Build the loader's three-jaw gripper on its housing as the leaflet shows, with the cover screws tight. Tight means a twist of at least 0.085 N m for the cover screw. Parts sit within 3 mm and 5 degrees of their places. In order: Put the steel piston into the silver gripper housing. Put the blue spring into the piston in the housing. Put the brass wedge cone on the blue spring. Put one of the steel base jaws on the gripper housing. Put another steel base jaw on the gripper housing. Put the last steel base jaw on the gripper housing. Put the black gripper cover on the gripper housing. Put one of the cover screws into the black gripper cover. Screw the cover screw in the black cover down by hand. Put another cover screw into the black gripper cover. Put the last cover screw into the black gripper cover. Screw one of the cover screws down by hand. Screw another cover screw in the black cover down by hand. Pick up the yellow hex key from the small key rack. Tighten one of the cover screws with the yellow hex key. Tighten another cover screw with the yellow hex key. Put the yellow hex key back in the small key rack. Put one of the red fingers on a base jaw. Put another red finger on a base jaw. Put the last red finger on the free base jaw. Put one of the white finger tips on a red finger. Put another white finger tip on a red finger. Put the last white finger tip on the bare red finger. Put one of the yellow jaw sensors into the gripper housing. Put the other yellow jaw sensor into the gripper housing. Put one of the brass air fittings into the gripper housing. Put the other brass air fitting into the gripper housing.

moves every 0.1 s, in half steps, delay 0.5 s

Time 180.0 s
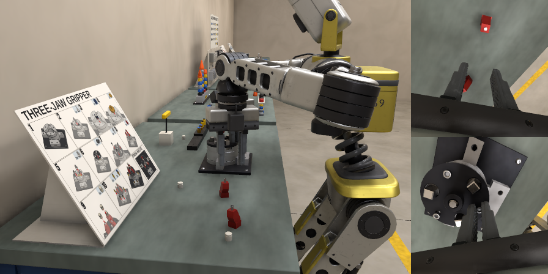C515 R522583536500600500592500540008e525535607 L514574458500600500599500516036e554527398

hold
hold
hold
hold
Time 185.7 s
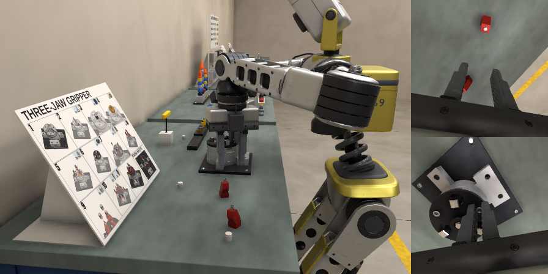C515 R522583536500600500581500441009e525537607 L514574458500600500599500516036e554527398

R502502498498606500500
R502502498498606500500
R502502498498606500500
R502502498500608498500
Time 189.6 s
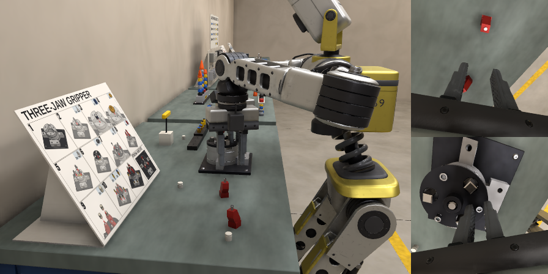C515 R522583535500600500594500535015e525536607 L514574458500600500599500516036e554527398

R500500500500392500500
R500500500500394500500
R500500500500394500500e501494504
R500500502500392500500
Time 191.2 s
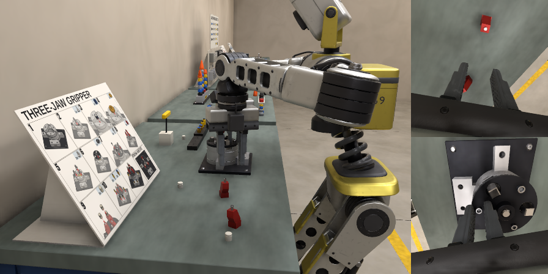C515 R522583536500600500403500475015e525535607 L514574458500600500599500516036e554526398

R500500500500394500500
R500500500500392500500
R500500500500392500500
R500500500500392500500
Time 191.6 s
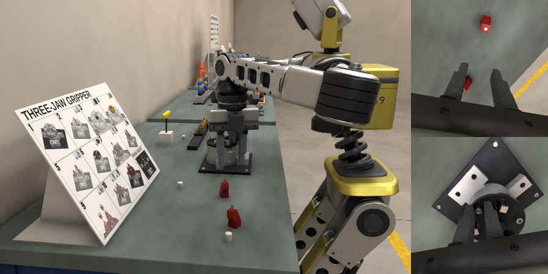C515 R522583536500600500442500418015e525536607 L514574458500600500599500516036e554526398

R500500500500392500500
R500500500500396500500
R500500500500416500500
R500500500500440500500
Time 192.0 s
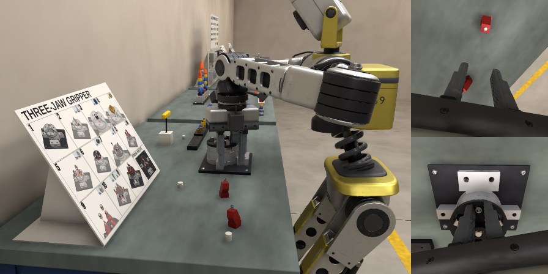C515 R522583536500600500528500404015e525535607 L514574458500600500599500516036e554526398

R500500500500468500500
hold
R500500500500498500500
hold
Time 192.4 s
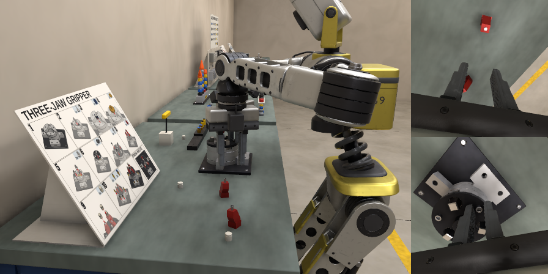C515 R522583536500600500587500451015e525535607 L514574458500600500599500516036e554526398

hold
hold
R502500500
hold
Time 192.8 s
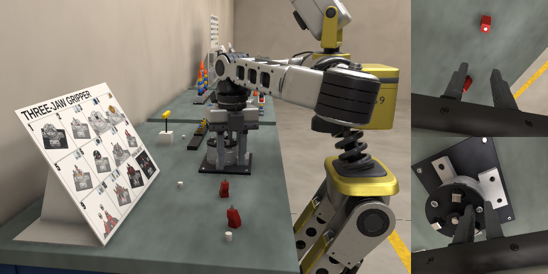C515 R522583536500600500595500470015e525535607 L514574458500600500599500516036e554526398

hold
hold
R500500500500500500485
hold
hold
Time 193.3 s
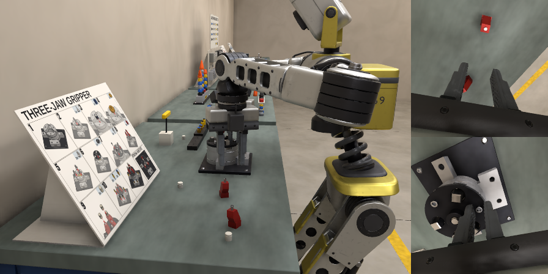C515 R522583536500600500596500471015e525535607 L514574458500600500599500516036e554526398

hold
hold
hold
R502500500500544500500
R502500500500588500500
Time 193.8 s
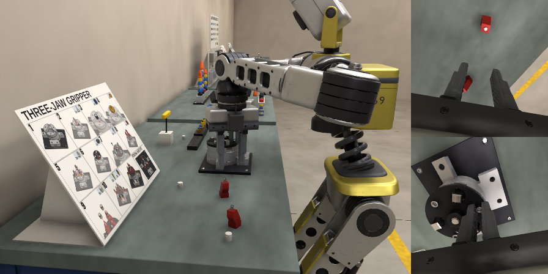C515 R522583536500600500596500471009e525535607 L514574458500600500599500516036e554526398

R502500500500604500500
R502500500500598500500
R502500500500562500500
hold
R502500500500504500500
hold
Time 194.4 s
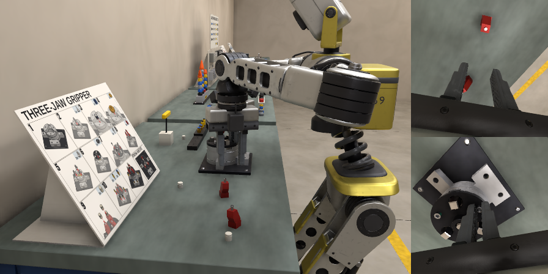C515 R522583536500600500576500435009e525536607 L514574458500600500599500516036e554526398

R502500500500508498500
R502500500500544498500
R502500500500582500500
R502500500500602500500
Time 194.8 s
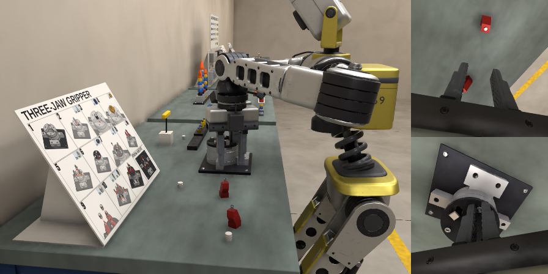C515 R522583536500600500547500412009e525536607 L514574458500600500599500516036e554526398

R502500500500598500500
R502500500500562500500
R502500500500524500500
hold
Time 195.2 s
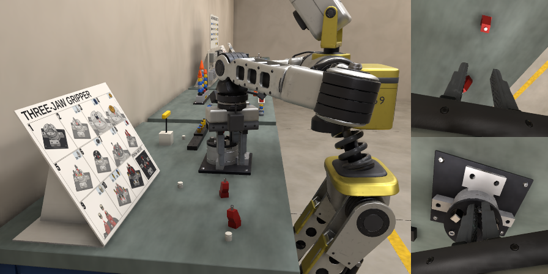C515 R522583536500600500517500402009e525536607 L514574458500600500599500516036e554526398

hold
R502500498498518500500
R502500498498540500500
R502500498500562500500
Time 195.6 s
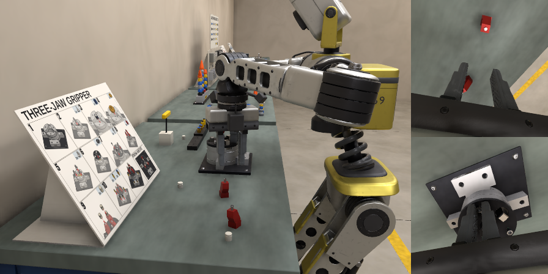C515 R522583536500600500471500404009e525536607 L514574458500600500599500516036e554526398

R502500498500578498500
R502500498498588498500
R502500498498586500500
R502500498500570500500
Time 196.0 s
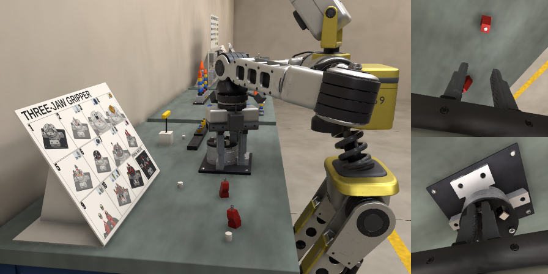C515 R522583536500600500461500408009e525536607 L514574458500600500599500516036e554526398

R500500498500552500500
R500500498500530500500
hold
hold
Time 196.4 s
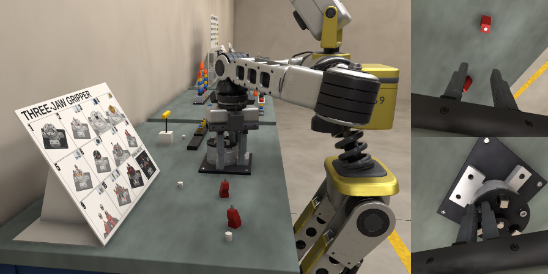C515 R522583536500600500413500450009e525537608 L514574458500600500599500516036e554526398

R500500498500518500500
R502500498500540500500
R500500498500562500500
R500500498498580500500
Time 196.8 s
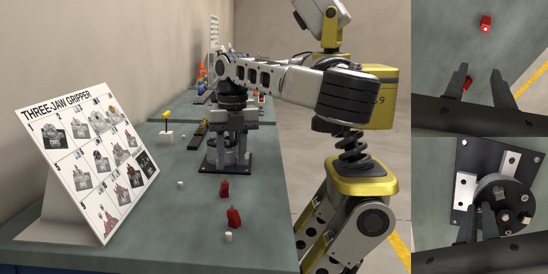C515 R522583536500600500404500473009e525537607 L514574458500600500599500516036e554526398

R500500498498588500500
R500500498500586500500
R500500498500570500500
R500500498500552500500
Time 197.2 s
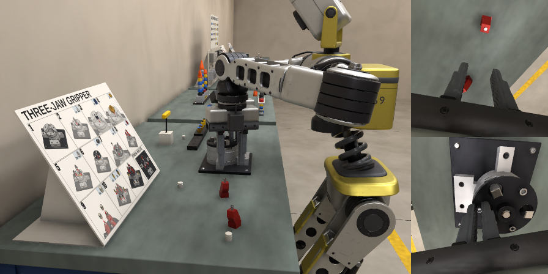C515 R522583536500600500400500499009e525537607 L514574458500600500599500516036e554526398

R500500500500528500500
hold
hold
R502500500500518500500
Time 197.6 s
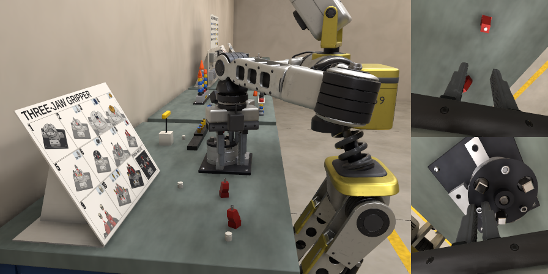C515 R522583536500600500417500556009e525537607 L514574458500600500599500516036e554526398

R502500500500540500500
R500500498500562500500
R500500498500580500500
R500500498500588500500
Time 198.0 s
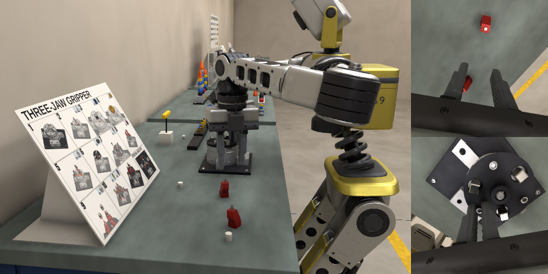C515 R522583536500600500425500566008e525537607 L514574458500600500599500516036e554526398

R500500498498586500500
R500500498498570500500
R500500498500552500500
R500500498500528500500
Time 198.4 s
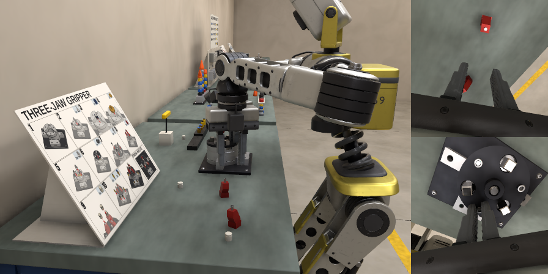C515 R522583536500600500459500591008e525537607 L514574458500600500599500516036e554526398

hold
hold
R500500498500518500500e500492502
R500500498500540500500
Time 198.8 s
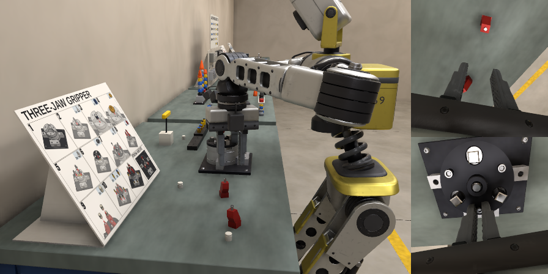C515 R522583536500600500506500600009e525538607 L514574458500600500599500516036e554526398

R498500498500562500500
R498500498500578500500
R498500498500586500500
R500500500500586502500
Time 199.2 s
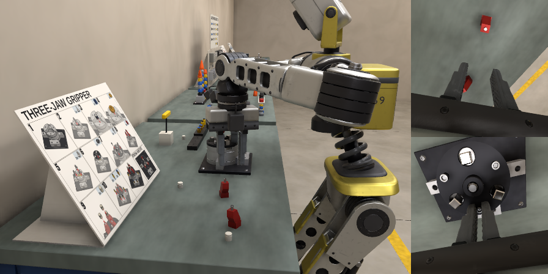C515 R522583536500600500516500599009e525538607 L514574458500600500599500516036e554526398

R498500500500572502500
R498500500500552500500
R500500500500530500500
hold
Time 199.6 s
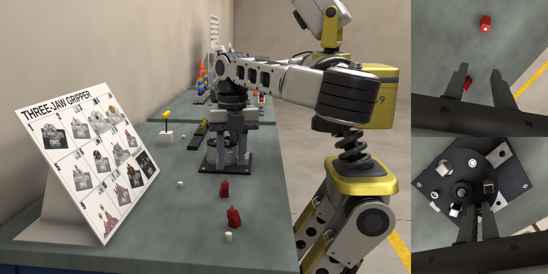C515 R523583536500600501567499574009e525537607 L514574458500600500599500516036e554526398

hold
hold
R500500500498500500514
R500500500498500500507
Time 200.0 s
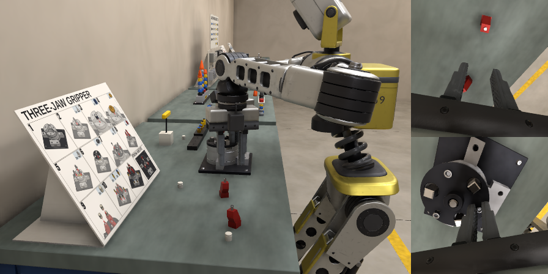C515 R522583536500600501590500544009e525537607 L514574458500600500599500516036e554526398

hold
hold
hold
hold
R500494500
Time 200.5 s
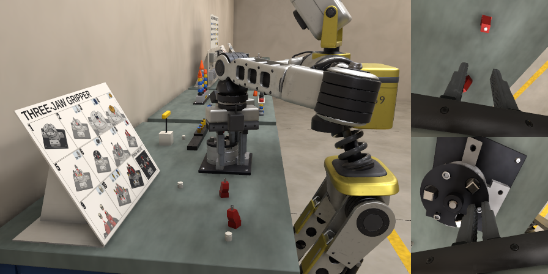C515 R522583536500600500591500542020e525538607 L514574458500600500599500516036e554526398

R500484500
R500474500e498476498
R500468500e498460500 Le500502500
R500474500e500460500
R500488500
R500496500
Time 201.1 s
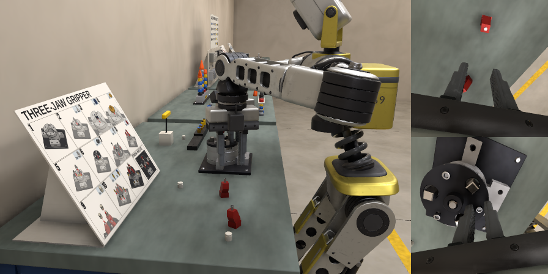C515 R522582536500600500591500542016e525537607 L514574458500600500599500516036e554526398

hold
hold
R498500500502478500500
R496500499502454500500
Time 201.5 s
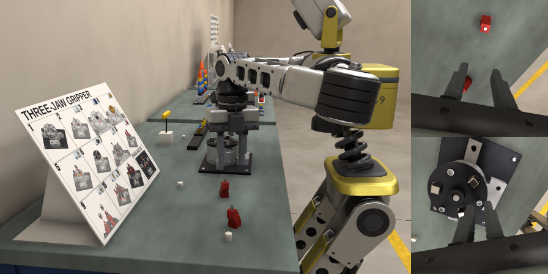C515 R523577536500600500591500542016e525531607 L514574458500600500599500516036e554526398

R493500496500428500500
R491500496500408500500
R491500496500400500500
R491500496500398500500
